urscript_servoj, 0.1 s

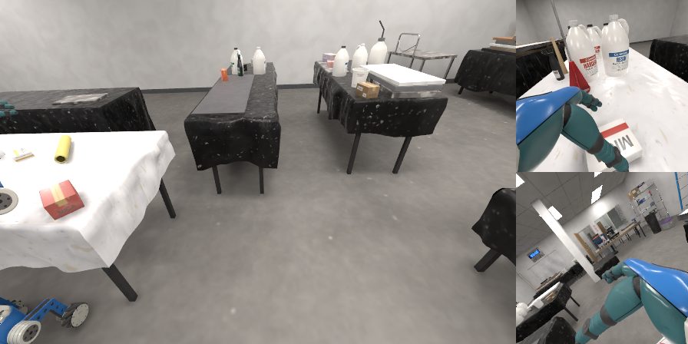R joints 36 22 16 144 -55 -111 85, 418 -466 1162, 81 -55 -21, -56 -83 0, 96, tips 15 -12 123, 21 106 124, 4 106 125. L joints 67 33 -56 59 24 -104 150, 742 296 850, 51 19 -84, 35 -94 0, 96, tips 15 12 123, 21 -106 124, 4 -106 125. Torso joints 511. Base. Camera -212 -1299 1349, 81 7 -58, 5 -100 -4
servoj([0.6237, 0.3805, 0.2809, 2.5167, -0.9672, -1.9368, 1.4890]) # right
rq_move(0) # right
set_thumb([0.015, -0.012, 0.123]) # right
set_index([0.021, 0.106, 0.124]) # right
set_middle([0.004, 0.106, 0.125]) # right
servoj([1.1623, 0.5778, -0.9697, 1.0291, 0.4219, -1.8145, 2.6160]) # left
rq_move(0) # left
set_thumb([0.015, 0.012, 0.123]) # left
set_index([0.021, -0.106, 0.124]) # left
set_middle([0.004, -0.106, 0.125]) # left
set_torso([0.511])
set_base([0.000, 0.000, 0.0000])

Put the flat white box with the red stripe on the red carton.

servoj([1.1475, 0.5691, -0.9719, 1.0199, 0.4106, -1.8003, 2.6261]) # left
set_base([0.000, 0.000, -0.0001])
